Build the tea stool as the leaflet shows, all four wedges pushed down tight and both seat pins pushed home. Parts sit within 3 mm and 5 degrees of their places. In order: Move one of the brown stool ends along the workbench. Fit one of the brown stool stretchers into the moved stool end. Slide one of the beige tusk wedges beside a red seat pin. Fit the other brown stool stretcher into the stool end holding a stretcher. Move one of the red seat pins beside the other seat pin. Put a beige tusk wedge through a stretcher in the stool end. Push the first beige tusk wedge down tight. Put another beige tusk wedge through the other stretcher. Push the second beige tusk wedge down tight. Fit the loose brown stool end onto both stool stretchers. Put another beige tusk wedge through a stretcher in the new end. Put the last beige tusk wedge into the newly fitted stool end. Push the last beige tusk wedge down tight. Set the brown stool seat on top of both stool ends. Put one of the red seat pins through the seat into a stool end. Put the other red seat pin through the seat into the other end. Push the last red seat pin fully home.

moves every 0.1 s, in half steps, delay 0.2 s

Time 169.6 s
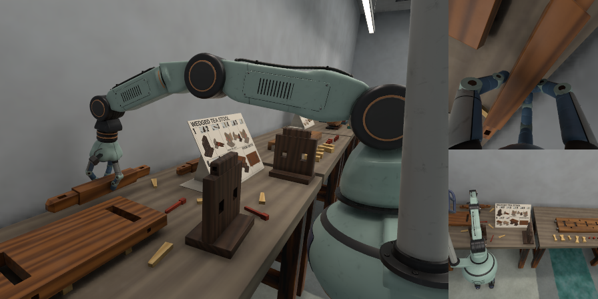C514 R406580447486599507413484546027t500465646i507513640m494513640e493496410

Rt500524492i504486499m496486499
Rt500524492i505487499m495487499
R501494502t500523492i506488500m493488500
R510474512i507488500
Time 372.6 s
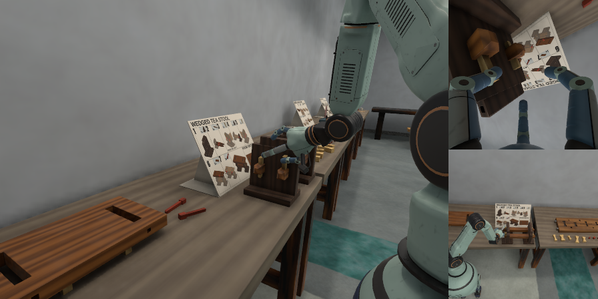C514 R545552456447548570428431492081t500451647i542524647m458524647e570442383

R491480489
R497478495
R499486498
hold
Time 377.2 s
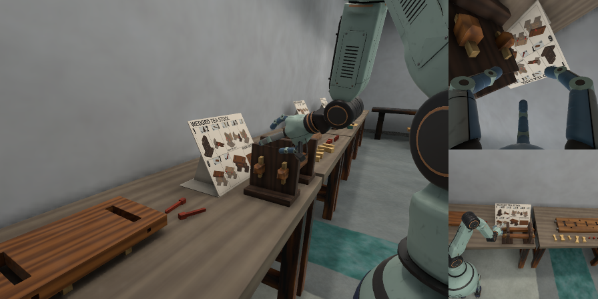C514 R541540453448544573436423501081t500452647i542524647m458524647e566434372

R492492503492532539500t500501500i499499500m501500500
R494492502493532538500t500505499i494497499m506497499
R497494502493532538500t500505500i496498500m505498500
R500496500493532538500t500505500i496498500m505497500
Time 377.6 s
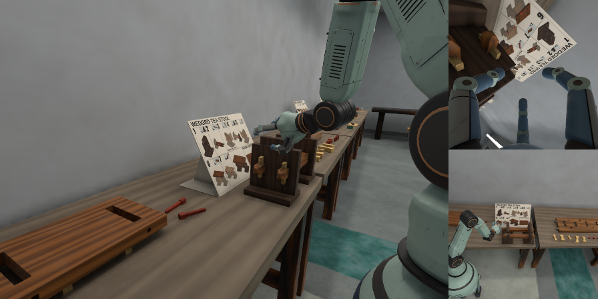C514 R539538454455537581460410518072t500457647i539522647m462522647e563434372

R504498500495534537500t500504500i496498500m504498500
R507502503496534538500t500510500i491495500m509495500
R508506505498534537500t500505500i491494500m505497500
R509508506500534536500t500505500i496497500m505497500
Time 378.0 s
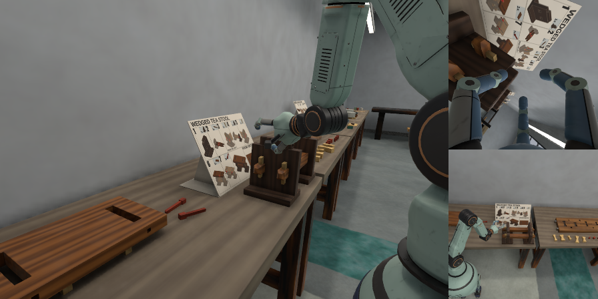C514 R540536455469528591498404529059t500463646i533520647m468519647e557436373

R510512508500536536500t500501500i499499500m501499500
R510516508501536535500t500504499i497498499m505497498
R510522508504536536500t500503500i498499500m502499500
R510530505506536534500t500503499i496498499m504498499
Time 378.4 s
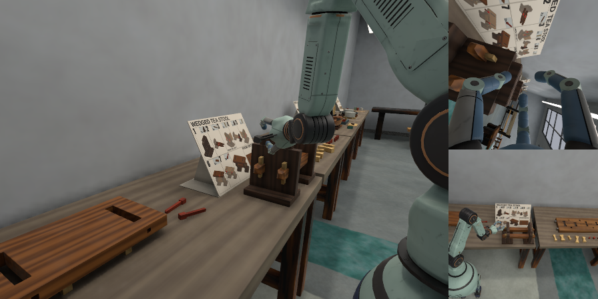C514 R543539456486523596532409526046t500469646i527515647m473515647e550441376

R509536503507536533500t500503501i497499501m502499501
R508540502507538533500t500501500i498499500m502499500
R509544499510538534500t500505499i494496498m506497498
R507546493513538532500t500501499i498499499m502499499
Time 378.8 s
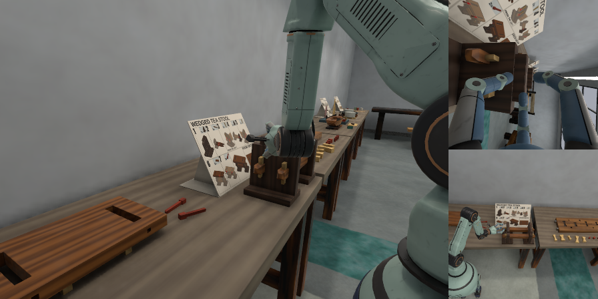C514 R546546457508518598560421509038t500473646i523514646m477513646e541450381

R507550481516538528500t500504499i495497498m505497498
R506552472517538527500t500499501i500500501m500500501
R510552472518536524500t500503499i496498499m504498499
R514546481516530521500t500498501i503502502m497502502
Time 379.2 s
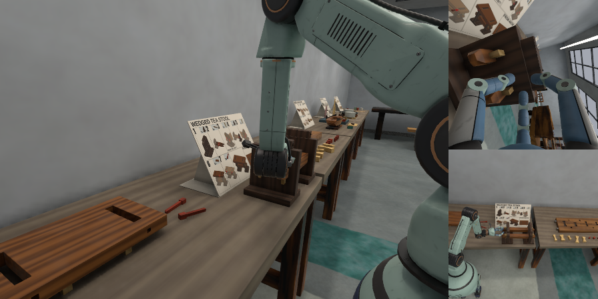C514 R548556454532512594576438482030t500476645i520511645m481511645e528464385

R516526502510518512500t500499501
R515508516
R511502514
R503500505m499500500
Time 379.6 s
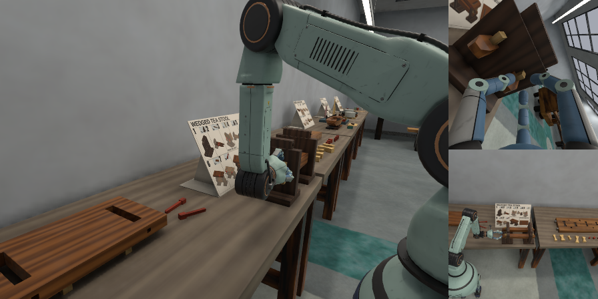C514 R551564451547508588578450463032t500475646i520512646m480512646e524472387

hold
hold
R505500508
R511500517
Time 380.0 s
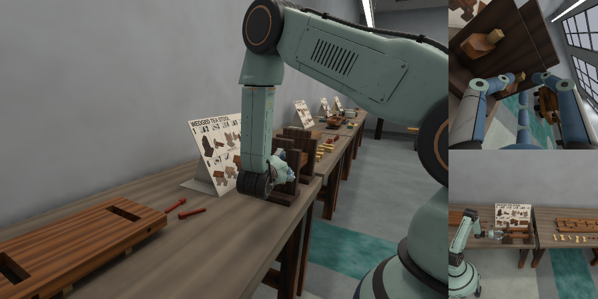C514 R552564453547508588578450462034t500475647i522513647m478513647e525472388

R511500521
R510500522
R509502518
R509504513
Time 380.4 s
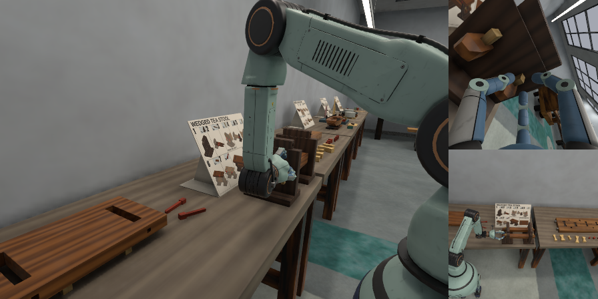C514 R554564457548508588578450462034t500475647i522513647m478513647e528473390

R504502507
hold
R500500500
Rt500512500i489494500m510494500
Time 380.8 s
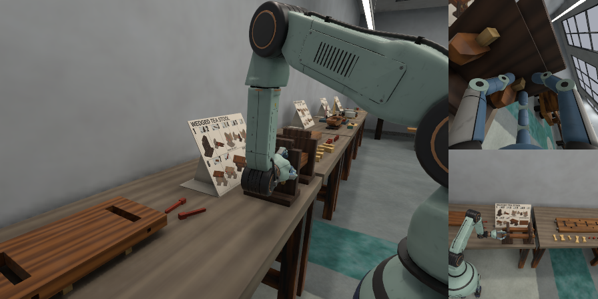C514 R555565459547508588578450462034t500475647i522513647m478513647e529473391

hold
Rt500512500i489494500m511494500
Rt500505498i493496497m507496497
Rt500509495i488493493m512493493
Rt500513493i486491490m515491490
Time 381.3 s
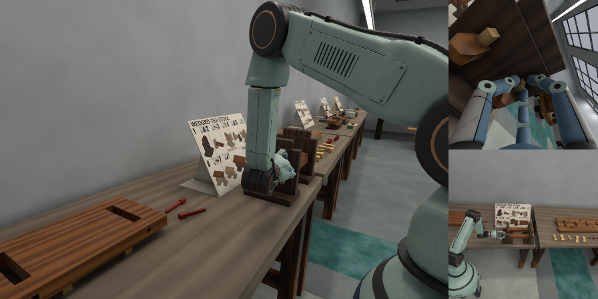C514 R555565459547508588578450462014t500485647i513508647m487508647e529473391

R500498500t500512494i489493493
R500496500t500513493i491495494m514490490
R500496500m514489490
R502494499m513488491
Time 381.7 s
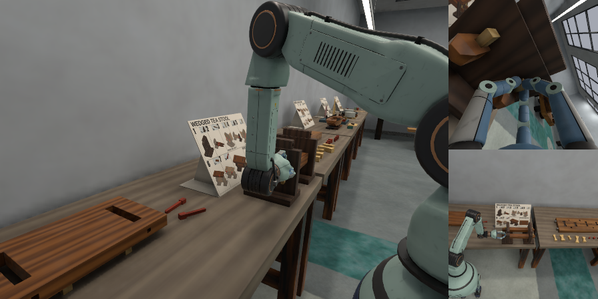C514 R555564459547508588578450462005t500487646i505503643m490508645e529473391

hold
hold
R499498498t500514492i491494493m514487489
Ri490494493m515487489
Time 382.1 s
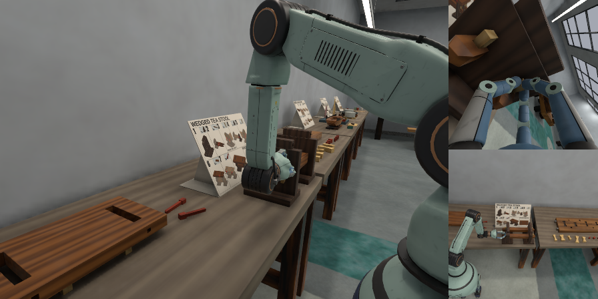C514 R555564459547508588578450462004t500487646i504503643m490507645e529472391

Rt500515491i489493492m516486488
Rt500508496i495497496m508493495
Rt500500501i500500501m500500501
Rt500498500i502501500m498501500
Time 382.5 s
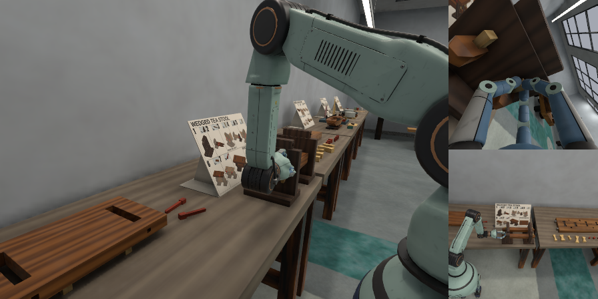C514 R555563459547508588578450462004t500487646i504503642m490507645e529472391

Rt500496500i504502500m496502500
Rt500490499i512507501m491505499
Rt500487500i514508503m488506500
Rt500492500i513507503m492504501
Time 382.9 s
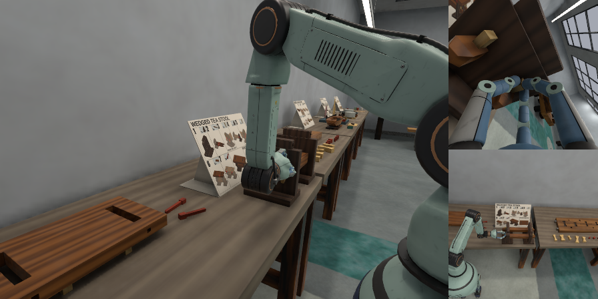C514 R555563459547508588578450462010t500484646i507504642m487509646e529472391

Rm496501501
Ri505502502
hold
R497500492i502501501
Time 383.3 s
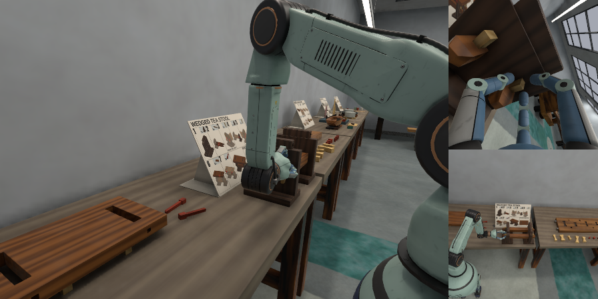C514 R555563459547508588578450462034t500474646i520512645m478513646e529472391

R489498479
R483496470
R487496473
R492498484
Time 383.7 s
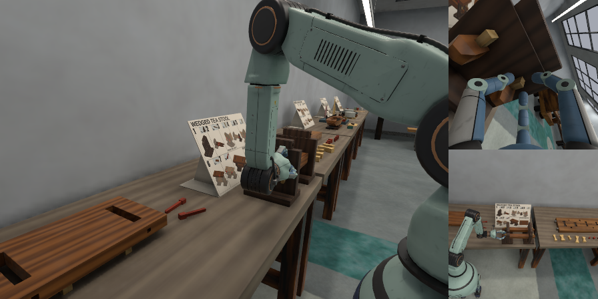C514 R554563456547508588578450463036t500474646i523513647m478513646e527471389

R497500492
hold
R500500500
hold
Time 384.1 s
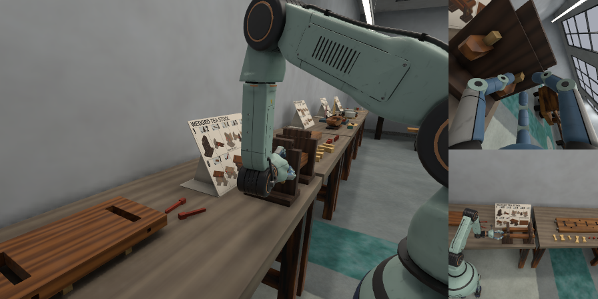C514 R552563453547508588578450462036t500474646i523513647m478513646e525471388

R491500489500498500500
R475498469500496500500
R455494456499488498500
R432492454498476497500
R421490456498468497500
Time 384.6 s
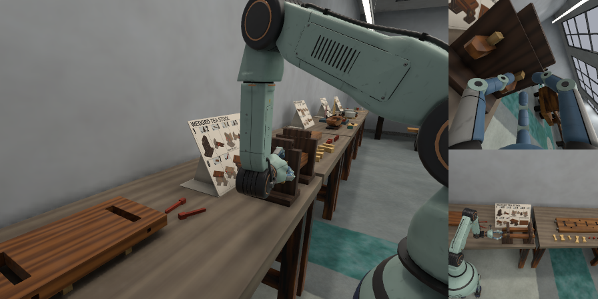C514 R548562448545508589579450465036t500474646i523513647m478513646e522470384

R421488456496466498500
R423492455496464498500t500494500i505503500m495503500
R424496449496464498500
R424498445496464498500
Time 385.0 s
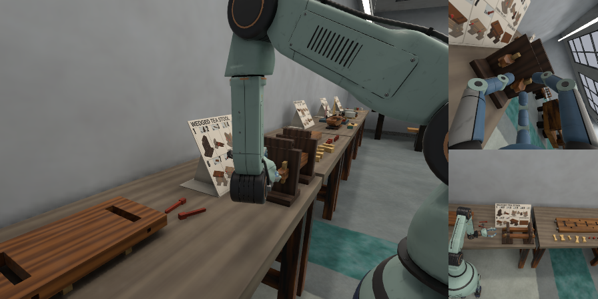C514 R531560439523510597584448486036t500474646i523513647m478513646e516466375

R423496440496464498500
R424498437497464499500
R424502437496464500500m499500500
R424508437494464499500
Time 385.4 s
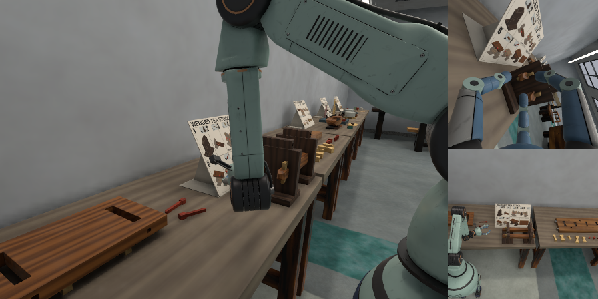C514 R513559426496512599584446510047t500468646i528515647m473516646e510464365

R422512439494464499500
R419518438496464500500t500496500i503502500m496502500
R419524438496466500500
R417530437496468500500i503502500m497502500
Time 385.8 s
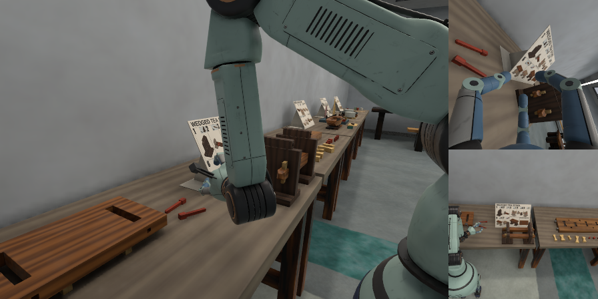C514 R495561412470516594577447534048t500468646i528516647m472516646e505465357

R417532437496468500500
R420532435496468500500
R422530431494470499500
R424526427494470499500
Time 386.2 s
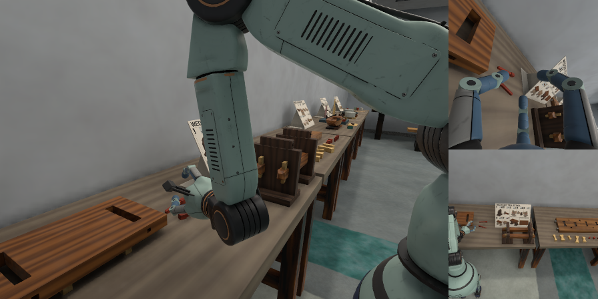C514 R476568398448519583567448553055t500464646i531518647m469518646e499470350

R427524424496470500500
R433524422497470499500
R436524420497468499500
R444530424497470499500
